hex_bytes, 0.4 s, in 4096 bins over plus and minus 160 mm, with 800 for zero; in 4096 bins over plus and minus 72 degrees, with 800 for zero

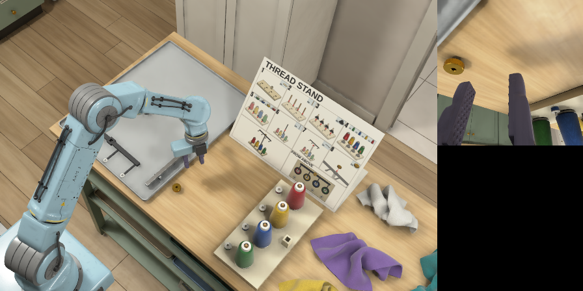R -28 1384 831, 9 96 -26, 94 0 33, 36. Base. Camera 1464, 2 84 54, 100 -2 0

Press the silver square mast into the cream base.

8AE76D7CD88F7969B6811800800800
